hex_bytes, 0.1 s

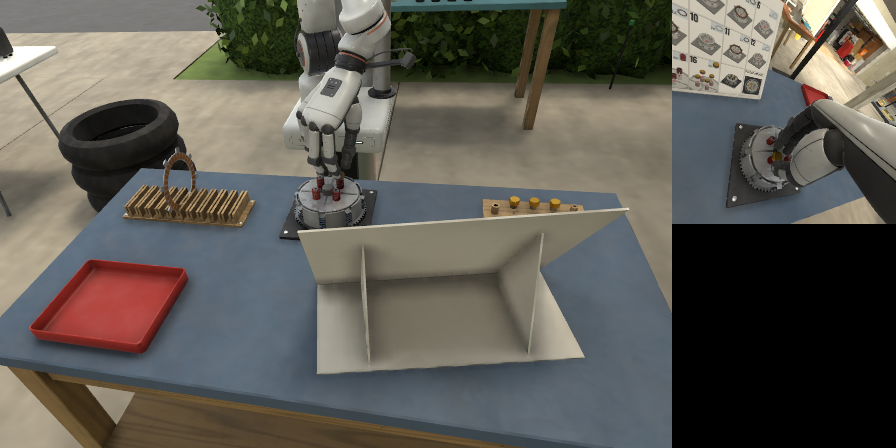R -28 518 822, 0 100 0, -64 0 -77, 20, tips 21 46 177, 33 87 178, 9 87 178, -14 57 94, -30 56 84. Base. Camera 636, -4 64 77, 100 7 0

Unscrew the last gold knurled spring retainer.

802809803800800A72DB3800800800800800800800800800800800800800800800800800800
